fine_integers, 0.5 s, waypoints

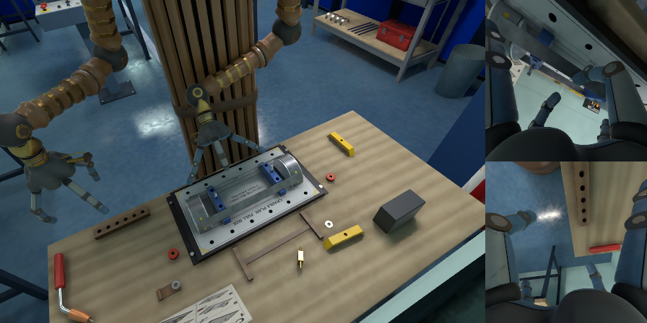R 299 -521 151, 0 0 -100, 76 -64 0, 149, tips 0 -84 179, 144 0 159, 0 85 179, -146 0 158. L 281 -28 97, 72 17 -67, -68 1 -73, 39, tips 0 29 163, 139 0 163, 0 -29 162, -146 0 158. Base. Camera 885 -69 813, -65 11 -75, 23 97 -6
29923,-52063,15053,-28483,-13246,-67,14947,0,-8445,17903,14408,-8,15935,-19,8463,17922,-14564,11,15761,28125,-2806,9687,-17340,16305,-5863,3858,0,2930,16287,13937,6,16332,22,-2888,16249,-14559,-20,15787,0,0,0

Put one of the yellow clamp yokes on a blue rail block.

29958,-52073,15044,-28486,-13247,-53,14973,0,-8398,17901,14664,-8,15717,-20,8501,17919,-14488,12,15836,26079,-3437,11006,-17338,16291,-5861,3899,0,2923,16293,14567,6,15708,31,-2919,16267,-14529,-20,15830,0,1,-5
